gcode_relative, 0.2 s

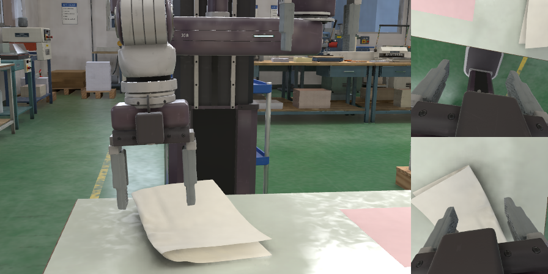R 569 -162 873, 2 5 -100, -6 -100 -5, 78. L 401 104 1069, 0 0 -100, 0 -100 0, 94. Camera 1182 -167 1073, -97 11 -20, 11 99 1

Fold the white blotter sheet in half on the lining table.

T1 G91 G1 X-27.2 Y-17.3 Z29.2 A0.0 B0.0 C0.0 S93.7
T2 G91 G1 X-0.7 Y0.2 Z0.2
